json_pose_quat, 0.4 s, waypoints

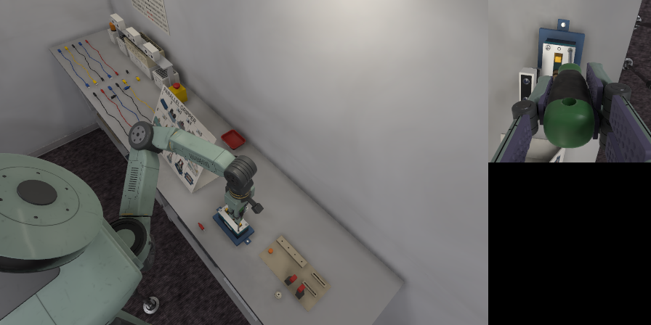R 549 -140 230, 0 0 -100, -100 -2 0, 30. Base. Camera 232 -424 1094, 45 39 -81, 68 -73 3
{"arm": {"position": [0.549, -0.140, 0.230], "rotation": [0.002, -0.713, 0.701, -0.001], "gripper": 0.030}, "base": [0.000, 0.000, 0.000]}

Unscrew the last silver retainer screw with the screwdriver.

{"arm": {"position": [0.549, -0.140, 0.227], "rotation": [0.002, -0.942, 0.335, 0.001], "gripper": 0.000}}
